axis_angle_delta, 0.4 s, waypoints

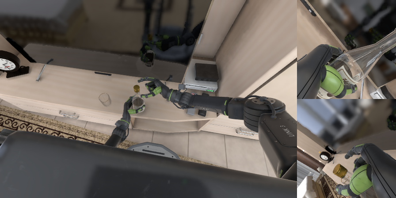R 440 108 238, -35 93 -9, 94 35 0, 43, tips 13 8 124, 22 91 125, 8 42 64, -10 38 59, -21 38 54. L 442 125 87, 67 -74 -1, -74 -67 -2, 56, tips 15 -12 124, 22 -83 125, 4 -83 125, -13 -84 121, -28 -87 109. Camera 85 11 809, 47 8 -88, 17 -98 0

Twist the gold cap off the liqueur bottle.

right position: 0.5 -1.1 1.0; rotation: -0.91 -0.29 -0.31 14.2; gripper: 4.4; thumb: 0.0 0.0 0.0; index: 0.0 0.0 0.0; middle: 0.0 0.0 0.0; ring: 0.0 0.0 -0.1; little: 0.1 0.0 0.0
left position: 0.0 0.0 0.1; rotation: 0.99 0.12 0.10 0.1; gripper: 4.2; thumb: 0.4 -5.3 -2.0; index: -0.1 3.2 -0.7; middle: 0.1 1.7 -0.4; ring: 0.1 0.9 -0.1; little: -0.1 0.5 0.1
